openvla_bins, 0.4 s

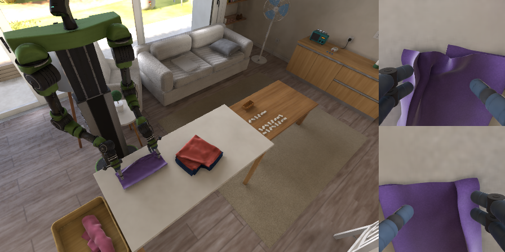R -492 340 1423, 3 75 66, -58 -52 62, 69, tips 0 -44 145, 12 43 147, -12 42 147. L -264 213 1551, 5 74 67, 68 47 -57, 69, tips 0 43 146, 12 -42 147, -12 -43 147. Base. Camera 2140, 5 -66 -75

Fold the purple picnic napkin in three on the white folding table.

127 134 136 128 128 128 141 128 128 128 128 128 128 128 128 128 127 134 136 128 128 128 140 128 128 128 128 128 128 128 128 128 128 128 128
